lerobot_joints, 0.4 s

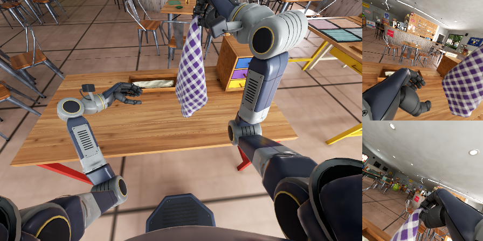R joints 8 58 -10 113 25 -80 13, 565 -101 513, 68 38 -62, 64 11 76, 0, tips 16 47 121, 20 56 124, 4 54 124, -13 52 122, -28 54 109. L joints 9 25 11 98 56 -83 11, 542 134 251, 8 -85 -53, -99 0 -14, 40, tips 15 -19 124, 21 -74 125, 4 -74 125, -13 -74 122, -27 -76 109. Torso joints 591. Base. Head -6 54. Camera 106 -7 662, 58 -6 -81, -10 -100 0
{"right_j1.pos": 8.0, "right_j2.pos": 58.4, "right_j3.pos": -9.8, "right_j4.pos": 112.7, "right_j5.pos": 24.9, "right_j6.pos": -80.1, "right_j7.pos": 13.3, "right_grip.pos": 0, "right_thumb_x.pos": 15.6, "right_thumb_y.pos": 47.0, "right_thumb_z.pos": 120.7, "right_index_x.pos": 20.3, "right_index_y.pos": 56.3, "right_index_z.pos": 124.3, "right_middle_x.pos": 3.7, "right_middle_y.pos": 54.0, "right_middle_z.pos": 124.0, "right_ring_x.pos": -12.6, "right_ring_y.pos": 51.8, "right_ring_z.pos": 122.0, "right_little_x.pos": -27.7, "right_little_y.pos": 53.8, "right_little_z.pos": 109.0, "left_j1.pos": 9.5, "left_j2.pos": 25.4, "left_j3.pos": 10.5, "left_j4.pos": 98.1, "left_j5.pos": 56.1, "left_j6.pos": -83.0, "left_j7.pos": 11.4, "left_grip.pos": 42, "left_thumb_x.pos": 14.9, "left_thumb_y.pos": -18.9, "left_thumb_z.pos": 124.4, "left_index_x.pos": 21.1, "left_index_y.pos": -74.4, "left_index_z.pos": 125.2, "left_middle_x.pos": 3.9, "left_middle_y.pos": -74.3, "left_middle_z.pos": 125.3, "left_ring_x.pos": -12.7, "left_ring_y.pos": -74.5, "left_ring_z.pos": 121.8, "left_little_x.pos": -27.2, "left_little_y.pos": -76.5, "left_little_z.pos": 109.4, "t1.pos": 591.4, "forward.pos": 0.0, "left.pos": 0.0, "turn_left.pos": 0.0, "pan.pos": -5.6, "tilt.pos": 54.4}

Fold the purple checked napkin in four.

{"right_j1.pos": 8.0, "right_j2.pos": 58.4, "right_j3.pos": -9.8, "right_j4.pos": 112.7, "right_j5.pos": 24.9, "right_j6.pos": -80.1, "right_j7.pos": 13.2, "right_grip.pos": 0, "right_thumb_x.pos": 18.4, "right_thumb_y.pos": 66.0, "right_thumb_z.pos": 110.8, "right_index_x.pos": 19.8, "right_index_y.pos": 42.2, "right_index_z.pos": 118.2, "right_middle_x.pos": 4.7, "right_middle_y.pos": 48.4, "right_middle_z.pos": 121.8, "right_ring_x.pos": -12.6, "right_ring_y.pos": 52.3, "right_ring_z.pos": 122.0, "right_little_x.pos": -27.7, "right_little_y.pos": 54.3, "right_little_z.pos": 109.0, "left_j1.pos": 9.5, "left_j2.pos": 25.4, "left_j3.pos": 10.5, "left_j4.pos": 98.1, "left_j5.pos": 56.1, "left_j6.pos": -83.0, "left_j7.pos": 11.4, "left_grip.pos": 42, "left_thumb_x.pos": 14.8, "left_thumb_y.pos": -19.0, "left_thumb_z.pos": 124.4, "left_index_x.pos": 21.2, "left_index_y.pos": -75.0, "left_index_z.pos": 124.7, "left_middle_x.pos": 4.0, "left_middle_y.pos": -74.4, "left_middle_z.pos": 125.3, "left_ring_x.pos": -12.7, "left_ring_y.pos": -74.6, "left_ring_z.pos": 121.8, "left_little_x.pos": -27.1, "left_little_y.pos": -76.7, "left_little_z.pos": 109.4, "t1.pos": 591.4, "forward.pos": 0.0, "left.pos": 0.0, "turn_left.pos": 0.0, "pan.pos": -5.6, "tilt.pos": 54.4}
